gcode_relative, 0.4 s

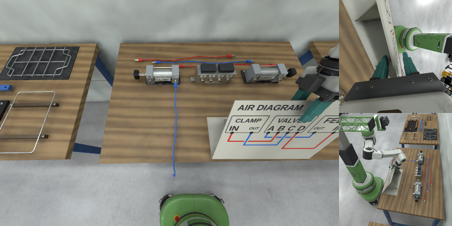R 633 -199 1088, -50 0 -87, -87 0 50, 40. Base. Head 0 69. Camera 498 195 1432, 36 0 -93, 0 -100 0

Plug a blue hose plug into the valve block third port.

G91 G1 X14.0 Y0.5 Z24.2
